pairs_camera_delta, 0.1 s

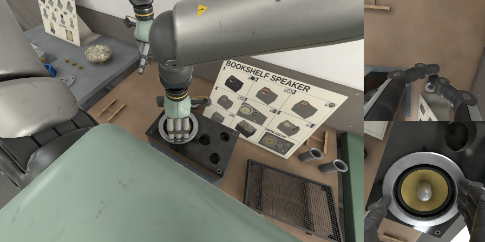R -13 5 475, 0 53 85, 4 85 -53, 111, tips 0 -66 145, 23 63 147, 0 63 147, -23 64 147. L -120 -261 551, 0 53 85, 51 -73 45, 28, tips 0 16 146, 23 13 137, 0 -29 147, -23 -103 128. Base. Camera 586, 0 -52 -85

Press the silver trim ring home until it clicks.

R: position x=+1 y=-3 z=-7 rotation rx=+0.1 ry=+0.0 rz=+0.0 grip=+1 thumb thumb_x=+0 thumb_y=+0 thumb_z=+0 index index_x=+0 index_y=+1 index_z=+0 middle middle_x=+0 middle_y=+1 middle_z=+0 ring ring_x=+0 ring_y=+0 ring_z=+0 | L: position x=+0 y=+0 z=+0 grip=-1 thumb thumb_x=+0 thumb_y=+0 thumb_z=+0 index index_x=+0 index_y=+1 index_z=-1 middle middle_x=+0 middle_y=+0 middle_z=+1 ring ring_x=+0 ring_y=+0 ring_z=+1 | base forward=+0 left=+0 turn_left=+0.0
